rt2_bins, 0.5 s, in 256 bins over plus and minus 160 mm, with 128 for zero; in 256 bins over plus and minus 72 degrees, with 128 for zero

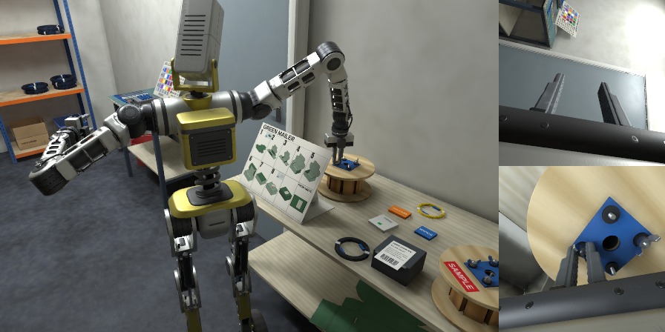R 36 -580 943, 0 0 -100, -28 -96 0, 13. L 419 394 1128, 91 -41 0, 0 0 100, 50. Base. Camera -1119 223 1620, 84 -29 -46, -34 -94 -2

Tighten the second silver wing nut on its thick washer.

0 128 128 127 128 128 110 255 128 128 128 128 128 128 139 128 128 128
